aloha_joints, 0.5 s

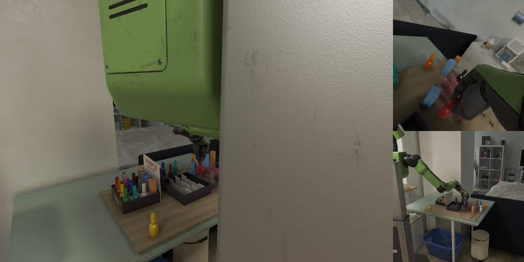R joints 8 41 75 -75 80, 444 -572 951, 3 -7 -100, 13 -99 7, 6, tips 15 35 124, 24 57 125, 6 56 124, -10 42 57. Torso joints 886. Base. Camera -127 218 1310, 59 -78 -22, -80 -60 0
[0.140, 0.708, 1.310, -1.312, 1.398, 0.07, 0.015, 0.035, 0.124, 0.024, 0.057, 0.125, 0.006, 0.056, 0.124, -0.010, 0.042, 0.057, 0.886, 0.000, 0.000, 0.000]

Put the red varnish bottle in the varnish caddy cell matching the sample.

[-0.088, 0.744, 1.750, -1.642, 1.506, 0.00, 0.017, 0.045, 0.121, 0.022, 0.051, 0.123, 0.006, 0.053, 0.123, -0.010, 0.042, 0.056, 0.886, 0.000, 0.000, 0.000]
